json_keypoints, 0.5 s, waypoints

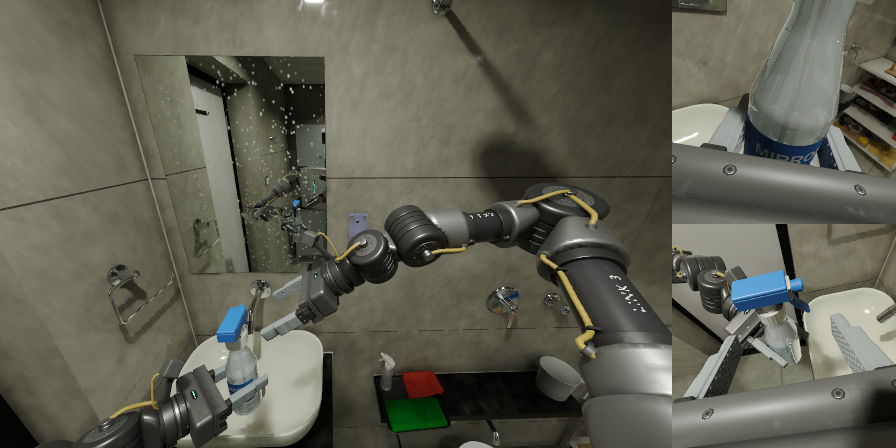R 491 -56 1327, 27 81 -53, 95 -32 0, 88. L 504 0 1183, 41 -89 -18, -91 -42 0, 56. Base. Head -22 20. Camera 137 -35 1626, 87 -35 -35, -37 -93 0
{"right": {"points": [458.3, -152.3, 1390.6, 439.9, -38.5, 1327.2, 542.0, -72.9, 1327.5]}, "left": {"points": [454.4, 107.6, 1204.1, 469.5, -15.6, 1182.9, 538.6, 16.4, 1182.8]}, "base": [0.0, 0.0, 0.000], "head": [-0.383, 0.353]}

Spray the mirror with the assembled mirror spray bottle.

{"right": {"points": [477.7, -140.7, 1387.3, 459.7, -26.9, 1323.8, 561.6, -61.9, 1323.7]}, "left": {"points": [464.7, 111.6, 1206.9, 487.5, -9.0, 1184.9, 547.8, 21.5, 1183.8]}, "base": [0.1, 0.0, 0.000], "head": [-0.382, 0.354]}
